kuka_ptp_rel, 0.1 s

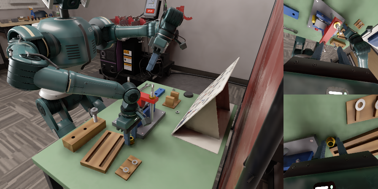R joints 94 29 -114 86 -84 68 -125, 507 -144 22, 0 0 -100, -1 -100 0, 35. L joints 95 21 -74 73 -66 99 -103, 483 36 263, -25 -35 -90, 35 -90 25, 46. Torso joints 352. Base. Camera 827 -572 522, -47 74 -49, 84 54 1

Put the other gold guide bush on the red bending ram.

L: PTP_REL {A1 -0.86, A2 1.44, A3 0.94, A4 0.80, A5 1.82, A6 -0.60, A7 2.12}
